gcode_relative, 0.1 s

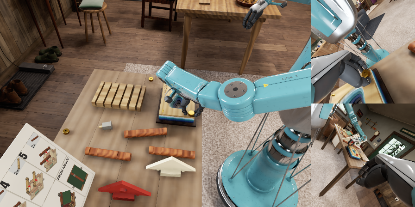R 340 -414 203, 16 30 -94, 47 81 34, 12, tips 16 33 125, 21 60 126, 4 60 125. L 457 181 70, 0 0 -100, 91 41 0, 27, tips 15 -26 124, 24 -68 126, 6 -68 126. Base. Camera 354 795 748, 27 -64 -72, -92 -40 1

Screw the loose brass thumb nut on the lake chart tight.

T1 G91 G1 X0.0 Y0.0 Z0.0 A0.0 B0.0 C0.0 S11.2
T2 G91 G1 X0.0 Y0.0 Z0.0 A0.0 B0.0 C-0.2 S7.2
T2 M100 (thumb) -0.3 -2.3 0.0
T2 M100 (middle) 0.0 -3.2 -0.4
